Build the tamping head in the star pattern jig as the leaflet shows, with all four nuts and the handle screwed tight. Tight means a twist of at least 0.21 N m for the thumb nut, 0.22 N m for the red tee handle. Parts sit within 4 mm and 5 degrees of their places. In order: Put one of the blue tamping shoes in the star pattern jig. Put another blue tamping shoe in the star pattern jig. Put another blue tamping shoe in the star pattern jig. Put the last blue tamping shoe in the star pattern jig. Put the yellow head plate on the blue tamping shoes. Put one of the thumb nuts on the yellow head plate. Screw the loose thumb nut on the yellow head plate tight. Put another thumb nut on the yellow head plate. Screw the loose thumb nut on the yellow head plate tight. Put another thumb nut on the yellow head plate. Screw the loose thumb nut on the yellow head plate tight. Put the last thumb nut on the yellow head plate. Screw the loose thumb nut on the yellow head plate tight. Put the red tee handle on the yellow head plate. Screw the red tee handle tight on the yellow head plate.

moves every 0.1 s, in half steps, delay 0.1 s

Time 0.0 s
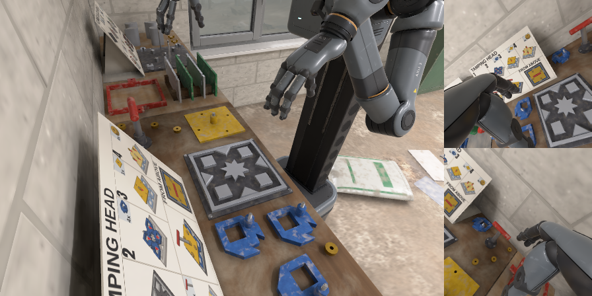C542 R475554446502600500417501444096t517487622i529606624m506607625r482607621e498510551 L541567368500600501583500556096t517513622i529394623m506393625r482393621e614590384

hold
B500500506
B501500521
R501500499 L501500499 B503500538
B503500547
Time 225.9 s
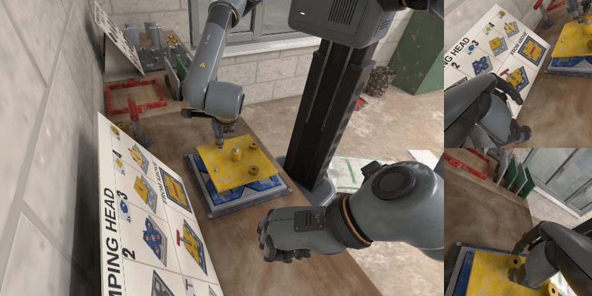C542 R501616387499600499515501599009t516529623i525564625m506545564r486542557e514531439 L530602300501600501597499477024t517481624i526426625m506456575r487459566e612528348

R500500497498598501500
R499500498498604501500
R499500498499604498500
R499500498499606498500
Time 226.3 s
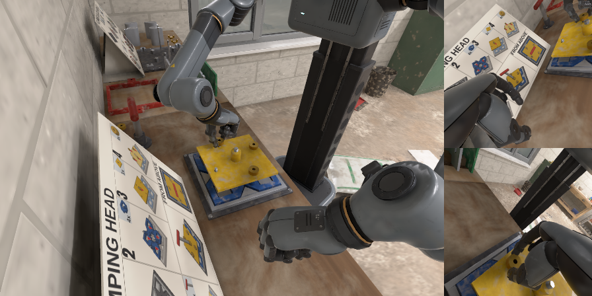C542 R501616387498600500578502563009t517529624i525564625m506545564r486542557e510537444 L530602300501600501597499477024t517481624i526426625m506456575r487459566e612528348

R497498500499606498500
R497498500499606498500e419472595
R499500498499606498500
R498500501498606501500
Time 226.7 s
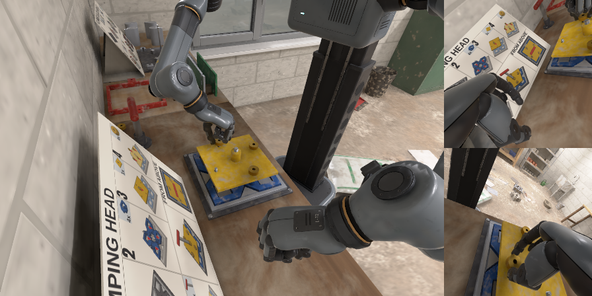C542 R500616388499600502599502486009t517529624i525564625m506545564r486542557e492533462 L530602300501600501597499477024t517481624i526426625m506456575r487459566e612528348

R498500501498606501500
R498500501497606500500
R498500501497606500500
R502500499499600498500
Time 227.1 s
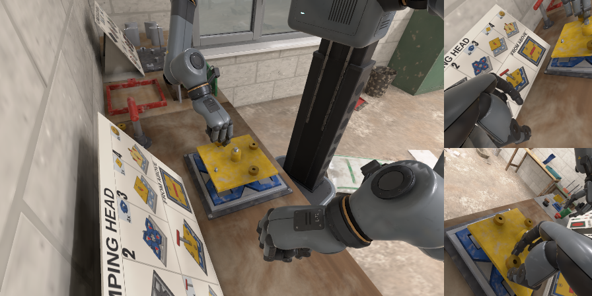C542 R500616389499600502558502418009t517529624i525564625m506545564r486542557e482525480 L530602301501600501597499477024t517481624i526426625m506456575r487459566e612528348

R504500499499594498500
R504500499499582498500e550376409
R502500499500570500500e564402406
R500498500501564502500e562432420
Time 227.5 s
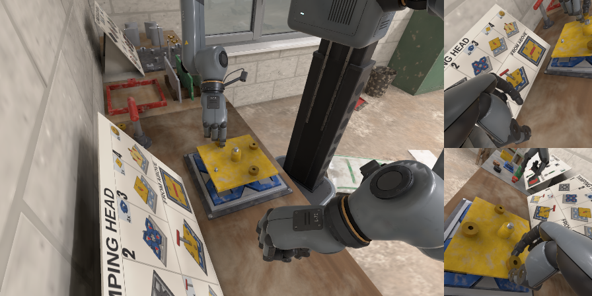C542 R502616389503600501494501400009t515528624i525563625m506545564r486542557e486503471 L530602300501600501597499477024t517481624i526426625m506456575r487459566e612528348

R500498500500564503500e553458438
R500498500500576503500e555472441
R499498498501588502500e549484449
R500498497501596502500e525514465
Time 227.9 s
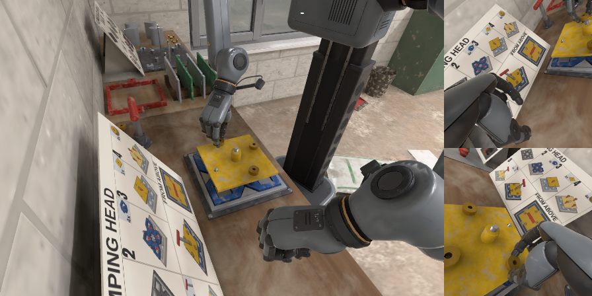C542 R502616389503600499450501414010t515527624i525563625m506545564r486542557e498492457 L530602301501600501597499477024t517481624i526426625m506456575r487459566e612528348

R503498498502604503500e495550484
R504500499501606502500t506520494i499485495e475584497
R503500500503606500500e485586491
R504500499503606500500
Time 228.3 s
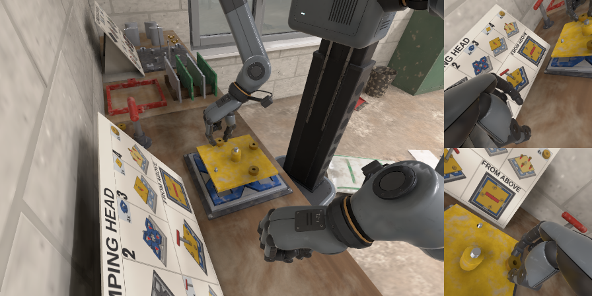C542 R502616388502600498401502483010t516527624i525562625m506545564r486542557e497502453 L530602300501600501597499477024t517481624i526426625m506456575r487459566e612528348

R506500498501602502500
R505500496500566500500
Rt505518494i499486494
hold
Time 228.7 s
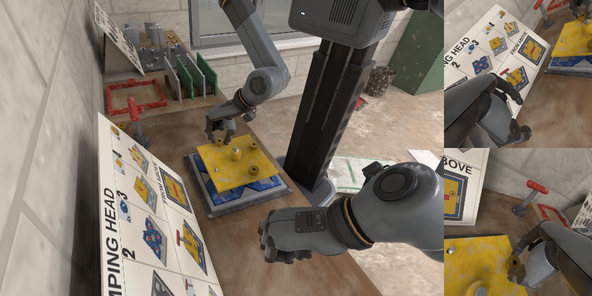C542 R502616388500600499408501540010t516528624i525563625m506545564r486542557e500514448 L531602300501600501597500477024t517481624i526426625m506456575r487459566e612528348

R500500497500500500500
R500498497t505520494i499485494
Rt504516496i499488496
R499498498500496500500t501506499i499495499
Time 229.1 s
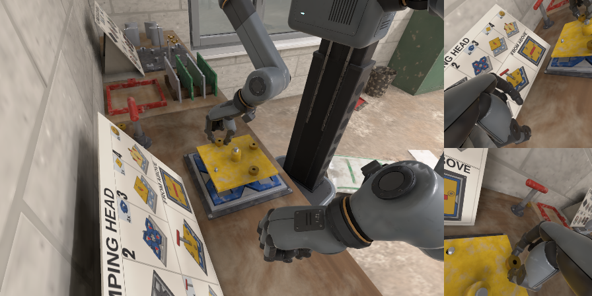C542 R502616388500600499409501541010t516528623i525563624m506545564r486542557e501514448 L530602300501600501597499477024t517481624i526426625m506456575r487459566e612528348

R500498500499486498500t500499500i500499500
R497500500499452498500t500498500i500501500e488472514
R496500498500416500500t500498500i500501500
R497498500500400500500t500498500i500502500
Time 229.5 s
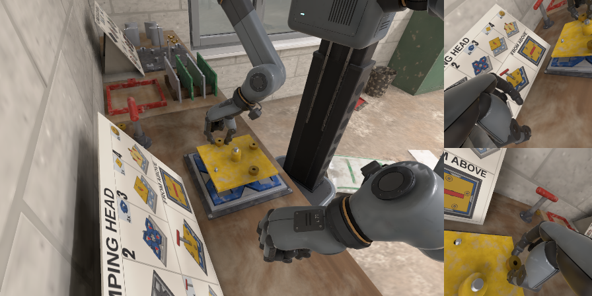C542 R502616388501600499401501517013t516525624i525565625m506545564r486542557e500512449 L530602300501600501597499477024t517481624i526426625m506456575r487459566e612528348

R498500501500394500500t500498500i500504500
R497502502499394498500t500498500i500503500e454484567
R498500501500396497500m500500501e445508585
R500502500500396497500i500501500m500499505r500499505
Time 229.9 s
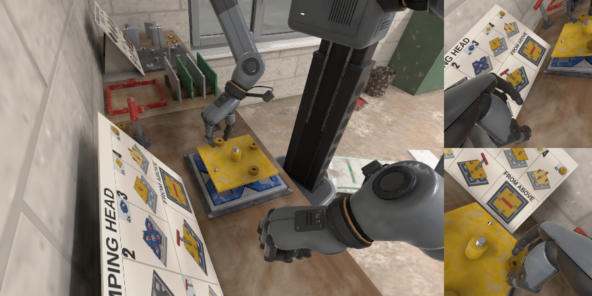C542 R502615388501600500419501441017t516522624i525568625m506545564r486542557e491505460 L530602300501600501597499477024t517481624i526426625m506456575r487459566e612528348

R499502498499394498500t501500500i500501500m500500506r500498506
R500500497499396498500i500502500m500500506r500498508
R500500497499396498500m500500506
R500500497499396498500r500500504
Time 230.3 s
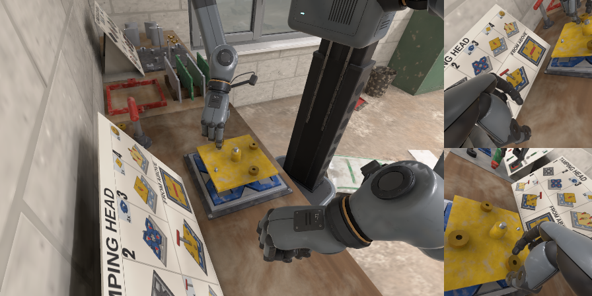C542 R501615389500600502485502401018t517522624i526570625m506544570r487540564e484506474 L530602300501600501597499477024t517481624i526426625m506456575r487459566e612528348

R499502498500394497500m500500503e496528501
R499502498500396497500m500500502
R499504498502396499500
R503500498500396497500
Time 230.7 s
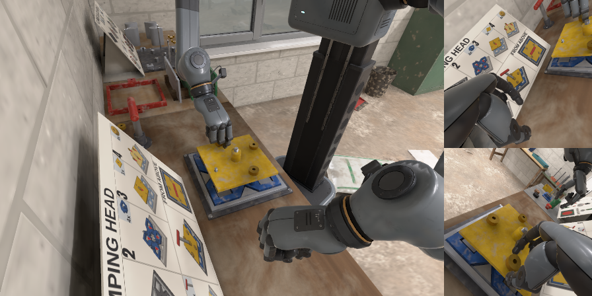C542 R500616389499600502553502415019t517522624i526570625m506544574r487540566e483511475 L530602300501600501597499477024t517481624i526426625m506456575r487459566e611527348

R503498498500396497500
R505498496502396499500
R506500498500394500500
R506500498500394500500
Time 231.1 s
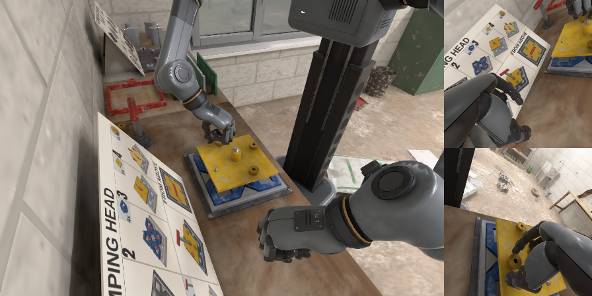C542 R500616388498600501599502488018t517522624i526570625m506544575r487540566e490521461 L530602300501600501597499477024t517481624i526426625m506456575r487459566e612527348

R507500499502396499500e574566429
R506500501503396500500
R504500502501396502500
R506496501501396502500e572526459
